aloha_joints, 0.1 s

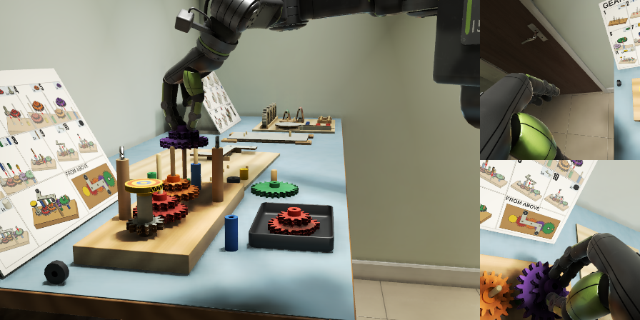R joints 82 69 -89 120 49 -98 108, 439 -373 992, 0 1 -100, 53 -85 0, 14, tips 15 32 124, 24 62 125, 6 60 125, -10 43 56, -22 42 51. L joints 107 5 -62 95 71 -116 80, 424 -45 1273, 0 0 -100, -100 0 0, 96, tips 15 12 123, 21 -106 124, 4 -106 125, -13 -107 122, -28 -104 102. Torso joints 472. Base. Camera 665 493 1108, -35 -91 -20, -93 36 0
[1.874, 0.095, -1.087, 1.661, 1.234, -2.025, 1.404, 1.00, 0.015, 0.012, 0.123, 0.021, -0.106, 0.124, 0.004, -0.106, 0.125, -0.013, -0.107, 0.122, -0.028, -0.104, 0.102, 1.427, 1.204, -1.548, 2.101, 0.860, -1.713, 1.892, 0.15, 0.015, 0.032, 0.124, 0.024, 0.062, 0.125, 0.006, 0.060, 0.125, -0.010, 0.043, 0.056, -0.022, 0.042, 0.051, 0.472, 0.000, 0.000, 0.000]

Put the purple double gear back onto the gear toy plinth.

[1.874, 0.095, -1.087, 1.662, 1.234, -2.025, 1.404, 1.00, 0.015, 0.012, 0.123, 0.021, -0.106, 0.124, 0.004, -0.106, 0.125, -0.013, -0.107, 0.122, -0.028, -0.104, 0.102, 1.418, 1.205, -1.551, 2.101, 0.852, -1.706, 1.896, 0.00, 0.015, 0.042, 0.121, 0.023, 0.056, 0.123, 0.006, 0.056, 0.123, -0.010, 0.043, 0.056, -0.021, 0.041, 0.052, 0.472, 0.000, 0.000, 0.000]
